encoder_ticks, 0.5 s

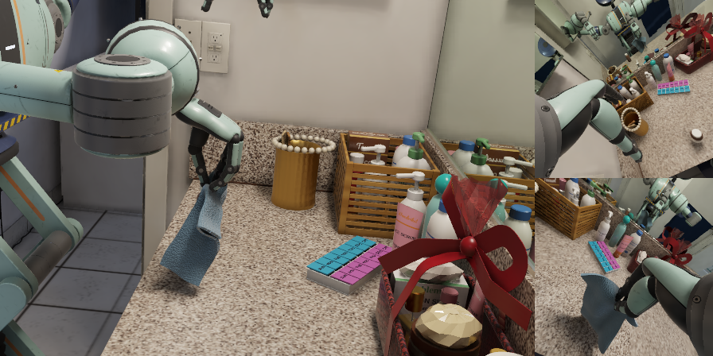R joints 90 22 -88 126 -126 99 -80, 445 -1 184, 0 0 -100, 100 0 0, 1, tips 17 30 124, 23 46 124, 4 46 125, -12 47 121. L joints 3 118 31 120 106 -73 42, 426 329 428, 0 0 -100, -100 0 0, 96, tips 15 12 123, 21 -106 124, 4 -106 125, -13 -107 122. Torso joints 362. Camera 553 -935 514, -3 95 -32, 100 6 8
3076,2300,1045,3480,617,3180,1137,1,17,30,124,23,46,124,4,46,125,-12,47,121,2077,3385,2398,3410,3255,1219,2531,96,15,12,123,21,-106,124,4,-106,125,-13,-107,122,362

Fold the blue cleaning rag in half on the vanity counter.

3076,2299,1045,3481,616,3180,1137,0,17,51,118,20,37,120,5,41,122,-12,47,121,2077,3385,2398,3410,3255,1219,2531,96,15,12,123,21,-106,124,4,-106,125,-13,-107,122,362
